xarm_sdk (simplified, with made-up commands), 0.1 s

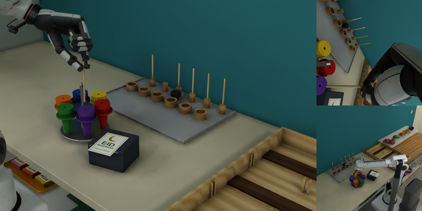R 453 57 275, -1 -64 -77, 99 -13 10, 0, tips 22 54 176, 24 77 179, 9 62 94, -14 59 84, -31 58 76. Base. Camera -351 -1011 779, 66 61 -44, 68 -73 0
arm.set_servo_cartesian([453.5, 57.0, 274.7, 172.6, 39.4, 77.5])
arm.set_gripper_position(0)
arm.move_thumb(22.3, 54.0, 176.2)
arm.move_index(23.6, 77.0, 178.9)
arm.move_middle(9.1, 62.3, 93.9)
arm.move_ring(-14.3, 59.1, 83.8)
arm.move_little(-30.8, 57.8, 76.1)
base.move(0.0, 0.0, 0.0)

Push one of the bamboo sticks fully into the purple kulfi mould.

arm.set_servo_cartesian([453.3, 57.6, 265.7, 173.5, 39.9, 77.8])
arm.move_thumb(23.3, 59.0, 174.7)
arm.move_index(24.3, 71.9, 177.4)
arm.move_middle(9.1, 62.2, 93.8)
arm.move_ring(-14.5, 59.4, 83.4)
arm.move_little(-30.3, 57.8, 76.1)
base.move(-0.1, 0.1, 0.0)
